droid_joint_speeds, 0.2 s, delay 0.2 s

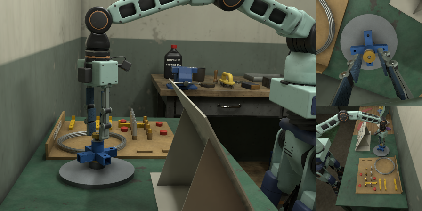R joints -23 66 -20 47 20 70 146, 684 180 976, 0 1 -100, -65 76 1, 42. Torso joints 455. Base. Camera 640 1147 1249, -12 -97 -21, -99 11 4

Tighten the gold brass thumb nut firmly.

[0.07, -0.01, 0.19, -0.02, -0.20, 0.00, -1.09, 0.70, 0.000, 0.000, 0.000, 0.00]
